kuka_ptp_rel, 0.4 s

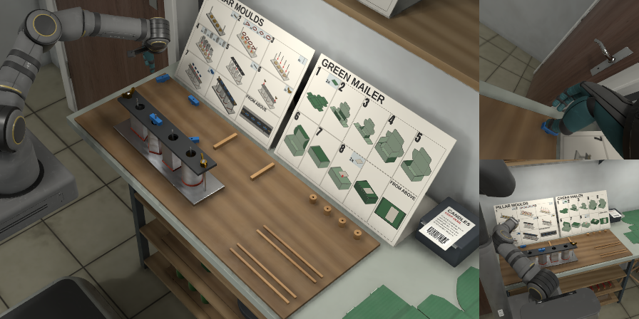R joints 141 -64 125 74 92 70 -99, 588 164 73, 0 0 -100, 42 91 0, 24, tips 12 21 104, 20 58 105, 6 58 106. Torso joints 578. Base. Camera -308 -1236 1349, 47 52 -71, 75 -66 1

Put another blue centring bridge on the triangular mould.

PTP_REL {A1 7.73, A2 -7.35, A3 -0.23, A4 -16.13, A5 0.21, A6 4.52, A7 1.57}
GRIP(24.3)
SET_torso({t1 -0.9})
